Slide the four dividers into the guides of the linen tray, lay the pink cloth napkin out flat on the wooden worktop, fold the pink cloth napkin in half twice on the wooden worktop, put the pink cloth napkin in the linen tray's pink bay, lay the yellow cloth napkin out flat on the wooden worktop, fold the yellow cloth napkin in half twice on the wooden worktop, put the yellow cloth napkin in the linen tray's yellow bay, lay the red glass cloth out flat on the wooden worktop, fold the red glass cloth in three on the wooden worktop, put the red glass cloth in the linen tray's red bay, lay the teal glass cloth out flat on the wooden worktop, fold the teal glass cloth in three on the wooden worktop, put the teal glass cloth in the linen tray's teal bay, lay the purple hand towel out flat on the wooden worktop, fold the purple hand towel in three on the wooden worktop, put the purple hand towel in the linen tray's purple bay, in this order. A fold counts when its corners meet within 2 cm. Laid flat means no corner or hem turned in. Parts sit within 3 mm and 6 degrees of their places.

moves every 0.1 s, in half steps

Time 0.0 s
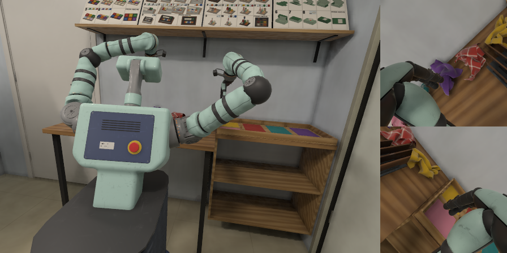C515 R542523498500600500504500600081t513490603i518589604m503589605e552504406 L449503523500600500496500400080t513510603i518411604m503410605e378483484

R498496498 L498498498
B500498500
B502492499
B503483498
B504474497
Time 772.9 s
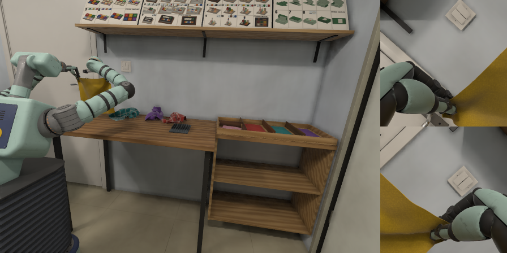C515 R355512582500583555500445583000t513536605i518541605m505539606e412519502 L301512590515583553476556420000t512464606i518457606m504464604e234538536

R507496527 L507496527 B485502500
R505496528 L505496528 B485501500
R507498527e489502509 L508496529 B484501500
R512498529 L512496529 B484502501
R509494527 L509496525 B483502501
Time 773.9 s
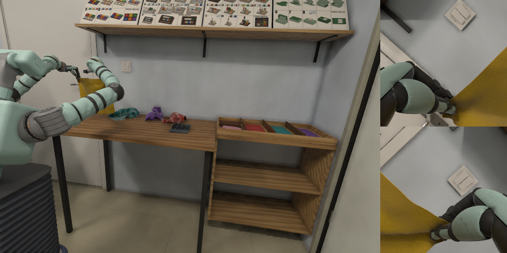C515 R355512582500583555499445583000t513536605i518541605m505539606e401521490 L301512590515583553476556420000t512464606i518457606m504464604e239536520

R508496529 L508496529 B484501500
R507496527 L507496527 B484501500
R509496525 L507496527 B484502501
R507496525 L507496525 B485502501
R505496526 L505496524 B485501500
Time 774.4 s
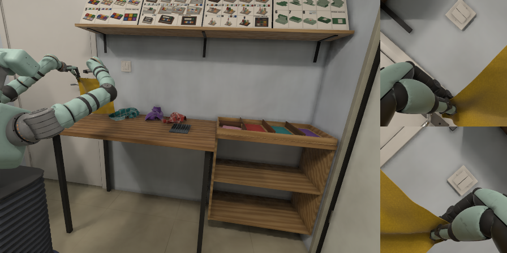C515 R355512582501583555500445583000t513536605i518541605m505539606e394522485 L301512590515583553476556420000t512464606i518457606m504464604e243534512

R507498525 L507498525 B486501500
R509496521 L509496521 B487501500
R507496521 L507496521 B488501500
R504498520 L506498519 B488501500
R504496518 L504496518 B489501500
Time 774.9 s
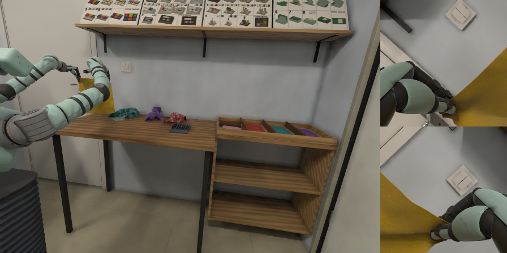C515 R355512582501583555500445583000t513536605i518541605m505539606e387522480 L301512591515583554476556420000t512464606i518457606m504464604e247531505

R504496514 L504496514 B490501500
R504496514 L504498514 B491501500
R503498512 L503498512 B492501500
R503498510 L503498510 B493501500
R503496508 L503496508 B494501500
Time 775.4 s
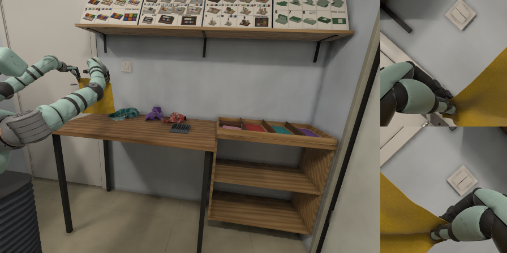C515 R355512582501583556500444583000t513536605i518541605m505539606e381522477 L301512591515583554476556420000t512464606i518457606m504464604e250529499

R503496506 L503496506 B495500500
R500498502 L500498502 B496500501
R500498500 L500498500 B497500501
hold
hold
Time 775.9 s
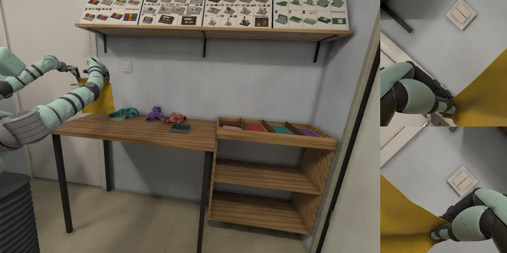C515 R355512582501583556500444583000t513536605i518541605m505539606e378521476 L301512590515583554476556421000t512464606i518457606m504464604e252527496

R502498498 L500498496
hold
R499496494
hold
hold
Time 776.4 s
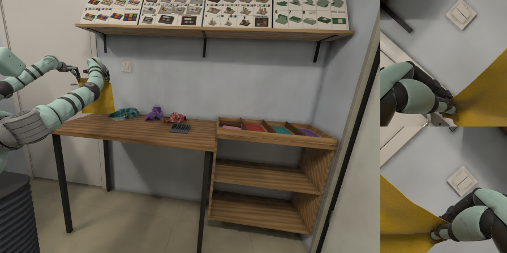C515 R355512582501583556500444583000t513536605i518541605m505539606e378521476 L301512591515583554476556421000t512464606i518457606m504464604e252527496

L500498496500502500500
hold
hold
hold
R499508492 L497510492
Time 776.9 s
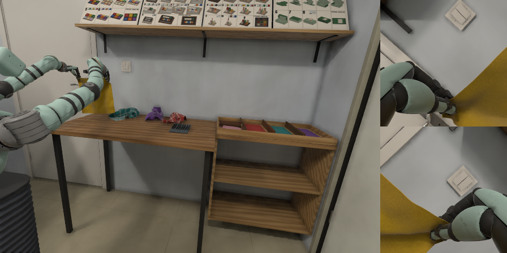C515 R355512583501583556500444583000t513536605i518541605m505539606e378521476 L301512591516583554476556421000t512464606i518457606m504464604e252527496

R499522490500502500500 L495522491500498500500
R499532490 L493532491500496500500
R499534488500502500500 L494534487
R498534480500502500500 L493532477500498500500
R496530470500502502500 L492528469500496498500
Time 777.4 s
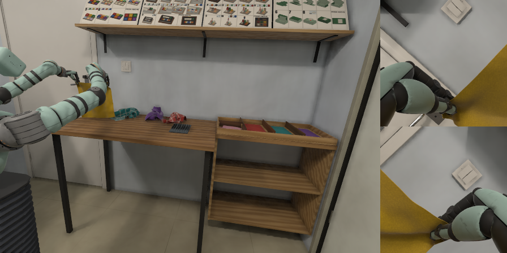C515 R355521580502583556501444583000t513536605i518541605m505539606e386527475 L299520588514583554478556420000t512464606i518457606m504464604e245536499

R495524462500502502500 L491524461
R495522458500502500500 L493522457
R495520458 L493522457500498500500
R495520458498502500500 L493522459
R497524458 L493524461
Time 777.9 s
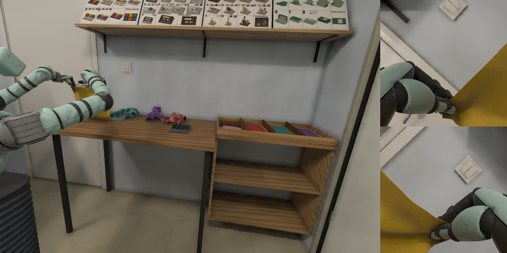C515 R354528570503583556503444583000t513536605i518541605m505538606e396531471 L297527577514582555480557420000t512464606i518457606m504464604e236546499

R495524460e525510487 L495524462
R493526461e523508487 L494526464498498500500
R493526463500502500500 L494526464
R496528464 L494528464
R496528464 L494530464498498500500e477522495
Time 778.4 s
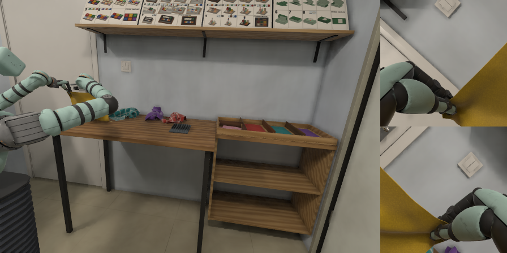C515 R352536560503582556504443582000t513536605i518541605m505538606e403534467 L296536568513582555481557420000t512464606i518457606m504464604e229554498

R496530464498502500500 L494530464
R494530464 L492530465
R494528466 L494530466500498500500
R494526470500502500500 L496530468
R497524474 L497524472
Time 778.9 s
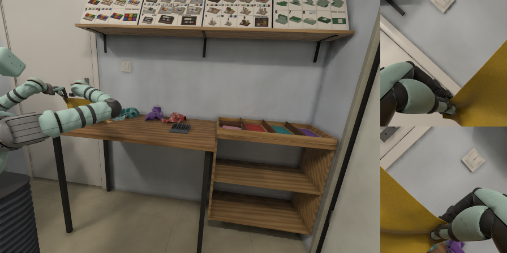C515 R351545551504583556506444582000t513536605i518541605m505538606e408538464 L294545559512582555482557420000t512464606i518457606m504464604e223560496

R499520478 L497518478498498500500
R498508486 L499510488
R499500494
hold
hold
hold
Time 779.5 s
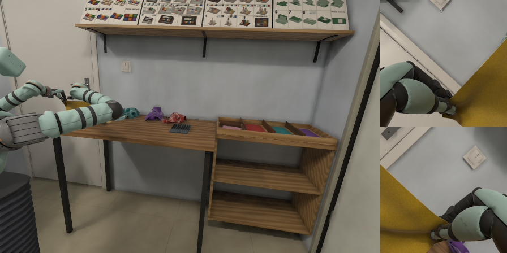C515 R351548548504583556506444583000t513536605i518541605m505538606e409539463 L294548556512583555483556419000t512464606i518457606m504464604e223562495

R499506490 L497506488
R498518482500502500500 L496516480
R497526476 L497522476
R495532472e507510495 L499526472
R494534470 L496530470500498502500
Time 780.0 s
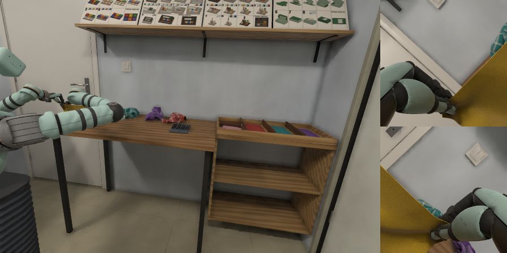C515 R350554544505583556507444582000t513536605i518541605m505538606e411541462 L294553552512583555483556419000t512464606i518457606m504464604e220566494

R496534470498502500500 L496532468
R496534468 L496532468
R496534466 L494534468
R496532468 L494532466e484520486
R498532470 L496530466
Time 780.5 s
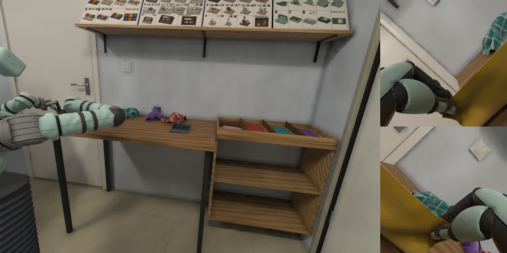C515 R349565535505583555507444583000t513536605i518541605m505538606e413545460 L292564543511583555483556419000t512464606i518457606m504464604e217573491

R498530470500502498500 L496526468
R498526470 L497524472500498500500
R498522470 L497520472
R498520470500502500500 L494518468
R496520470 L494518468
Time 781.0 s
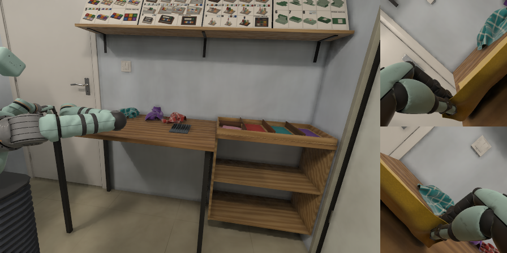C515 R349573527506583555508444583000t513536606i518541605m505538606e415550459 L291571535511582556484557419000t512464606i518457606m504464604e215579487

R494518470 L496520470500498500500
R495518472 L494520470
R495516472500502500500e498508500 L495518472e493512491
R495512474 L495514474
R495510476 L495510476
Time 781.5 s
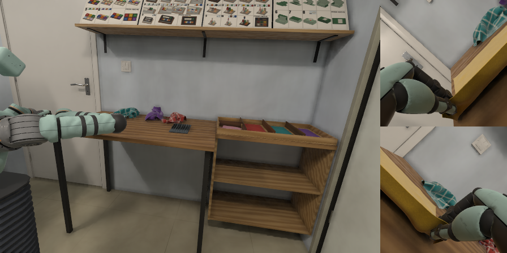C515 R347578520507583555509444582000t513536606i518541605m505538606e415553458 L290577527510582556485557419000t512464606i518457606m504464604e213584484

R495510478 L495508478
R498506482 L498506480
R496504484 L498506482
R496504486 L498504486
R499502490 L499500492
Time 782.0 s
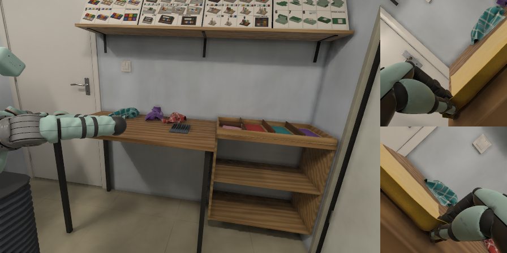C515 R346580516507583555509444583000t513536606i518541605m505538606e415555458 L289579523510582556485557419000t512464606i518457606m504464604e213587482

hold
hold
R498494500 L500494500
R498490502t501520492i498488494m499495496 L500492500t502480492i498514494m500502498
R498490500t500505497i499499498m499503498 Lt501494497i499503498m500494500
R498490496t499501499i499500500m499503499 L500492496t500498499i499502499m500495501
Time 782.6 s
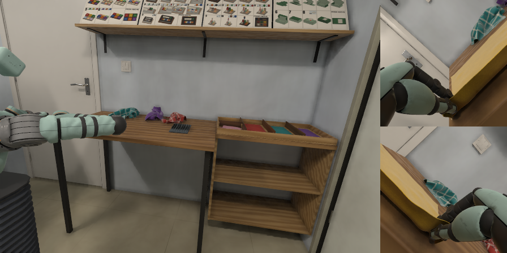C515 R346579516507583555509444583000t513536605i519542605m505539606e415555458 L289578524510583556485556419000t513464606i520457606m503463604e213587483

R495490491t499494499i499506500m499509500 L499492492t500505499i498496499m500491501
R494492485t499496499i499501500m499506501 L499494488t501503499i499500499m501494501
R496492480t499491499i499506499m499512501 L498496486t501508499i499494499m501489501
R498494480t500497499i500502499m499504500 L498496484t500503500i500497500m500496501
R498494480t500493500i500506500m500506500 L498496482t500507500i500493500m500494500e500500500
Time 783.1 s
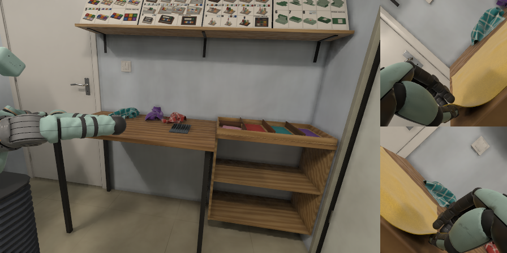C515 R345578513507583555509444583008t512529604i517549605m503550605e415555459 L289578521510582556485557419007t513470604i518451605m504450606e214588482

R498494480t500497501i501503500m500502500 L496496482t500503500i500497500m500498499e502500500
R496494480t500492501i500508500m501507500e498518498 L496494482t500508500i500492500m500493499e504504498
R490494481500498500500t500497500i500503500m500502500e492556499 L498494482t500503500i500497500m500498500e506506497
R472490481502492498500t500493500i500507500m500507500e459648495 L498494484t500507500i500493500m500494500e504504500
R492494487502498500500i500505500e428716468 L498496486t500506500i500495500m500495500e504504500
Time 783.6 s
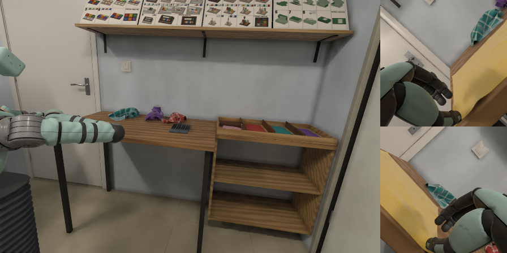C515 R343577508506583556507444583020t512523604i518555605m503555605e410571459 L288577517510582556485557419019t513476604i518445605m504445605e215589482

R519502494500508502500e445654458 Lm500495500e502502500
R518502496500508500500e479554476
Re497508494
L500496496
hold
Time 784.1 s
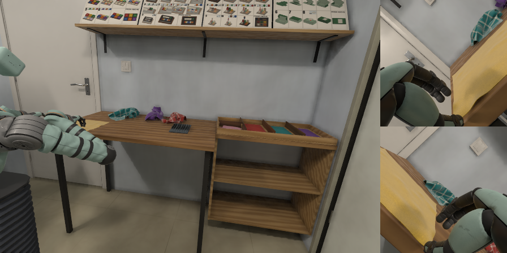C515 R345577507507583555509445583029t512519605i518560605m503560605e403591453 L288577516510582556485557419030t513482604i518440605m504439605e215590481

hold
hold
hold
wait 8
R498502496t500498500i500502500m500501500e487526490
R499508494t500497500m500502500e471548479
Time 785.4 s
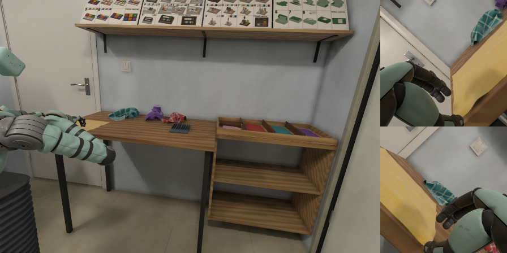C515 R345578507507583555509445583030t512518605i518561605m503561605e401594452 L288577516510583556485557419030t513482604i518440605m504439605e215590481

R499512494500504500500t501496500i500504500m500504500e480538482
R497514494t501498500i500502500m500502500e495516489
R497516494502504500500t500497500i500503500m500503500
R498516496t500498500
R498512498
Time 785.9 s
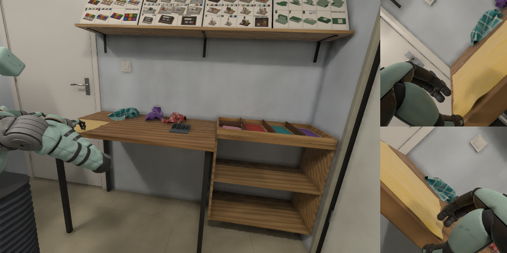C515 R344582506508583555512444582038t513514605i518565605m503565605e399600449 L288577516510583556485556419030t513482604i518440605m504439605e215590481

R500510498
hold
hold
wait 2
R498498496
R498500496
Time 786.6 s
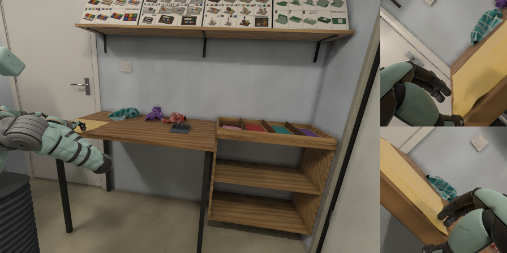C515 R344584506508583555512444582039t513514605i518565605m503565605e399600448 L288577516510583556485557419030t513482604i518440605m504439605e215590481

R500500498
R502500498
R500500498
R500500498
R500500498
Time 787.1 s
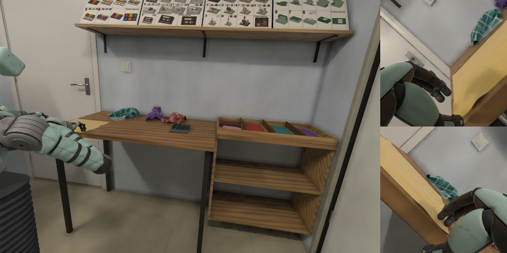C515 R344585506508583555512444582039t513514605i518565605m503566605e400600447 L288577516510583556485557419030t513482604i518440605m504439605e215590481

R500502498
R500496498
hold
hold
hold
